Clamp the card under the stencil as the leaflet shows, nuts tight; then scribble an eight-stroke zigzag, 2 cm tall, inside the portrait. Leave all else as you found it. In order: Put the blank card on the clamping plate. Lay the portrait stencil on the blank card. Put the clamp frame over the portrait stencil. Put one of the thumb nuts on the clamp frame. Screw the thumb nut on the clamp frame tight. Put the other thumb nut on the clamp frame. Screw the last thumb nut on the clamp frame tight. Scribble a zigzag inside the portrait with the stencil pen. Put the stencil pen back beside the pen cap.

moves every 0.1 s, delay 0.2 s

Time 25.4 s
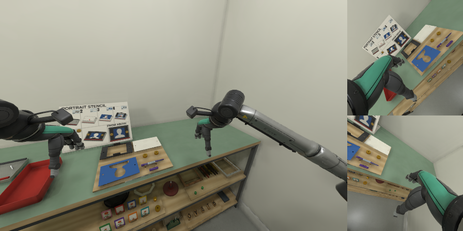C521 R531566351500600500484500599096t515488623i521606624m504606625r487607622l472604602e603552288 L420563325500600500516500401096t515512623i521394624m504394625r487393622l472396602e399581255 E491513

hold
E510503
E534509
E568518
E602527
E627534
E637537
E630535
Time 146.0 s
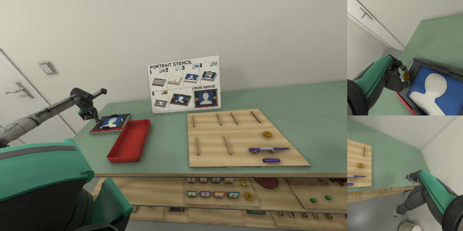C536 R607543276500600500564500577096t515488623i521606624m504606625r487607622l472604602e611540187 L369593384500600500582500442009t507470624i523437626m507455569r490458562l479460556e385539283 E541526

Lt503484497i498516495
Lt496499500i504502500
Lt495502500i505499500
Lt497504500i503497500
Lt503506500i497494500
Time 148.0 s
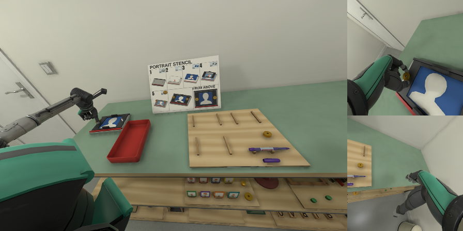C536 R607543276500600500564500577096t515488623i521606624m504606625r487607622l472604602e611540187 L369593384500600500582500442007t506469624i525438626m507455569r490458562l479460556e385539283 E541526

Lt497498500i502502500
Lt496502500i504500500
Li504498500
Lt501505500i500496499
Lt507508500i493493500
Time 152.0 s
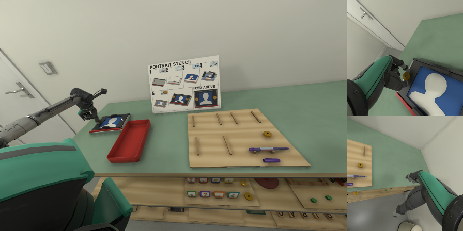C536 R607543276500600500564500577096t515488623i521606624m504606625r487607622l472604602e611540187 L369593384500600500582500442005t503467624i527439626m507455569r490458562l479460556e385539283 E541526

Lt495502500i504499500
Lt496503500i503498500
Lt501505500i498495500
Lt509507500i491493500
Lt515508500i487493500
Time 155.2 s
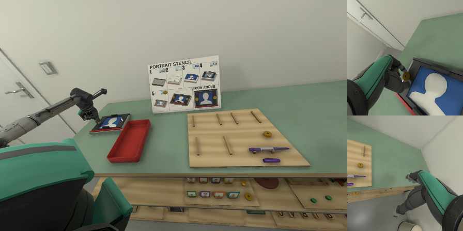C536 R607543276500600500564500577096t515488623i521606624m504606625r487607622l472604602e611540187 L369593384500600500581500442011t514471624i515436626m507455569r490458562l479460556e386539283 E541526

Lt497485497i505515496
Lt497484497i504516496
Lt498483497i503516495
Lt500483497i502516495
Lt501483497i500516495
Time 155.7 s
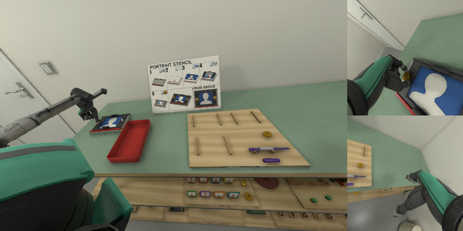C536 R607543276500600500564500577096t515488623i521606624m504606625r487607622l472604602e611540187 L369593384500600500582500442008t507470624i523437626m507455569r490458562l479460556e385539283 E541526

Li498516495
Lt496499500i503501500
Lt495502500i505499500
Lt497503500i503497500
Lt503506500i497494500
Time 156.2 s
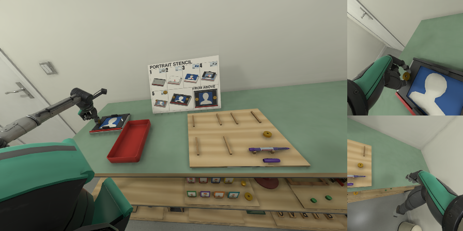C536 R607543276500600500564500577096t515488623i521606624m504606625r487607622l472604602e611540187 L369593384500600500582500442004t499467624i531440626m507455569r490458562l479460556e385539283 E541526

Lt510508500i490493500
Lt515508500i486493500
Lt513504500i489497500
Lt508496499i494504499
Lt503488498i498512498
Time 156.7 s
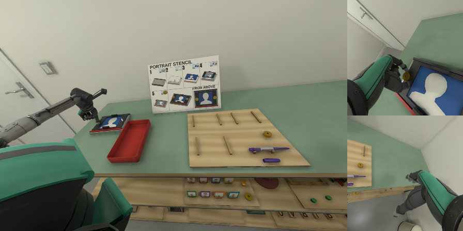C536 R607543276500600500564500577096t515488623i521606624m504606625r487607622l472604602e611540187 L369593384500600500582500442017t514475624i517432626m507455569r490458562l479460556e385539283 E541526

Lt502484497i501516497
Lt498486497i502515496
hold
Lt497486496i503515495
Lt497485496i504515495
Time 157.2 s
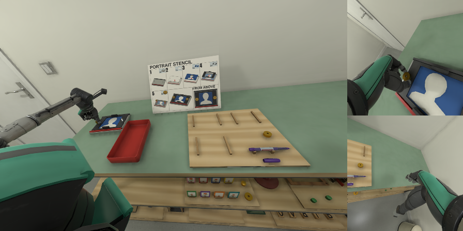C536 R607543276500600500564500577096t515488623i521606624m504606625r487607622l472604602e611540187 L369593384500600500581500442011t513472624i516436626m507455569r490458562l479460556e385539283 E541526

Lt497484496i505515495
Lt498483497i504516496
Lt499483497
Lt501483498i500516496
Lt502483497i499516495
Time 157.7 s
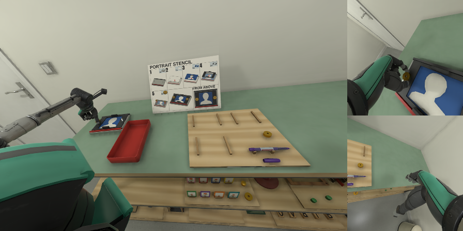C536 R607543276500600500564500577096t515488623i521606624m504606625r487607622l472604602e611540187 L369593384500600500582500442007t505468624i525438626m507455569r490458562l479460556e385539283 E541526

Lt496497500i504503499
Lt495501500i504500500
Lt496503500i503498500
Lt501505500i500496500
Lt508508500i493493500
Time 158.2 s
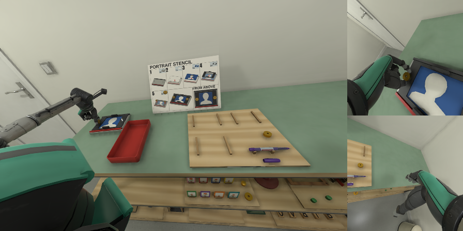C536 R607543276500600500564500577096t515488623i521606624m504606625r487607622l472604602e611540187 L369593384500600500582500442005t498467624i530440626m507455569r490458562l479460556e385539283 E541526

Lt514508500i488492500
Lt514506500i486494500
Lt509499499i491501499
Lt505491498i497510498
Lt502485497i500516497
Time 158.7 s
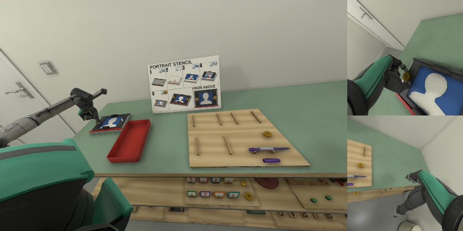C536 R607543276500600500564500577096t515488623i521606624m504606625r487607622l472604602e611540187 L369593384500600500582500442017t513475624i516431626m507455569r490458562l479460556e385539283 E541526

Lt499486497i502515496
hold
Lt498486497i504514496
Lt498486497i504515496
Lt497485497i504515496
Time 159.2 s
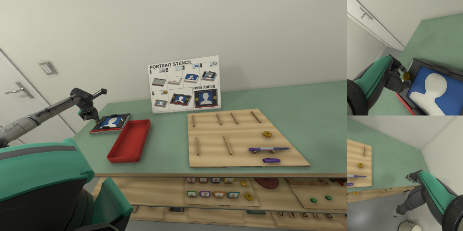C536 R607543276500600500564500577096t515488623i521606624m504606625r487607622l472604602e611540187 L369593384500600500582500442011t512471624i517436626m507455569r490458562l479460556e385539283 E541526

Lt498484497i504516496
Lt498483497
Lt500483497i502516495
Lt502483497i499516495
Lt497497500i503504500
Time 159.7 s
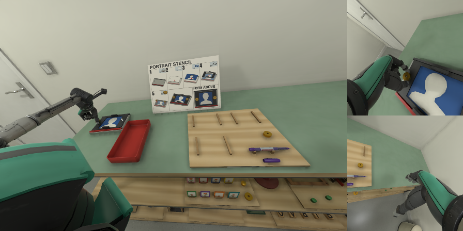C536 R607543276500600500564500577096t515488623i521606624m504606625r487607622l472604602e611540187 L369593384500600500582500442005t503468624i526439626m507455569r490458562l479460556e385539283 E541526

Lt496500500i503501500
Lt495502500i504499500
Lt498503500i501497499
Lt505506500i496494500
Lt512508500i489492500
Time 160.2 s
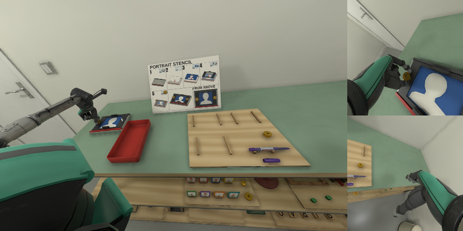C536 R607543276500600500564500577096t515488623i521606624m504606625r487607622l472604602e611540187 L369593384500600500582500442006t498468624i531440626m507455569r490458562l479460556e385539283 E541526

Lt515507500i486493500
Lt512503499i489498499
Lt507495499i495506499
Lt503487497i499513497
Lt501484497i501516497
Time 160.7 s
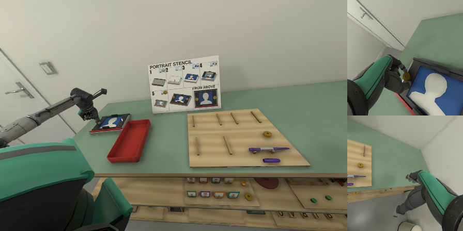C536 R607543276500600500564500577096t515488623i521606624m504606625r487607622l472604602e611540187 L369593384500600500582500442013t515473623i516434625m507455569r490458562l479460556e385539283 E541526

Lt498486497i502515496
Li503514496
Lt497486497i504515496
Lt497485497i505515496
Lt497484497
Lt498483497i504516496
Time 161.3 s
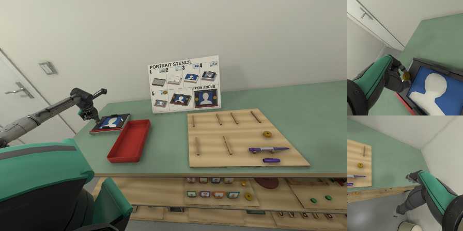C536 R607543276500600500564500577096t515488623i521606624m504606625r487607622l472604602e611540187 L369593384500600500582500442011t512471624i517436626m507455569r490458562l479460556e385539283 E541526

Lt499483497i502516495
Lt501483497i501517495
hold
Lt496499500i502502500
Lt495502500i503498500
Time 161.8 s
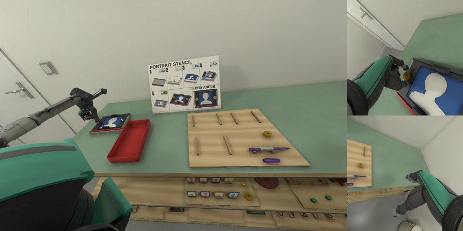C536 R607543276500600500564500577096t515488623i521606624m504606625r487607622l472604602e611540187 L369593384500600500582500442004t503467624i528441626m507455569r490458562l479460556e385539283 E541526

Lt496503500
Lt502505500i498495500
Lt509508500i492492500
Lt515508500i487492500
Lt513505500i487496500
